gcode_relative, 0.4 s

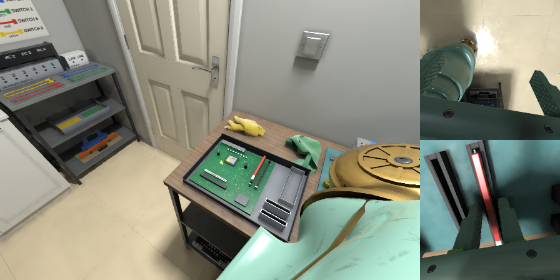R -112 -681 42, 0 0 -100, -97 -24 0, 23. L 221 519 218, 1 0 -100, 100 0 1, 110. Base. Head -43 43. Camera 124 -57 565, 54 -50 -68, -68 -73 0

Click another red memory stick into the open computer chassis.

T1 G91 G1 X0.0 Y0.0 Z0.0 A0.0 B0.0 C0.0 S0.0
